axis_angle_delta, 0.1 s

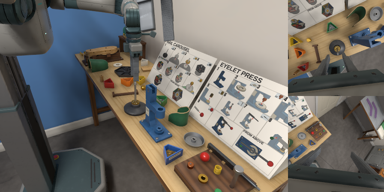R 457 -558 491, 0 -42 -91, -57 -74 34, 128. L 488 -122 190, 1 0 -100, 0 -100 0, 52. Base. Camera 331 -933 574, 21 83 -52, 97 -24 1

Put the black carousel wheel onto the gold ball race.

right position: 0.0 0.1 0.0; rotation: -1.00 0.01 0.05 0.1
left position: 0.4 5.3 1.7; rotation: 0.22 0.97 0.11 0.3; gripper: 5.3
base: 0.0 0.0 0.0
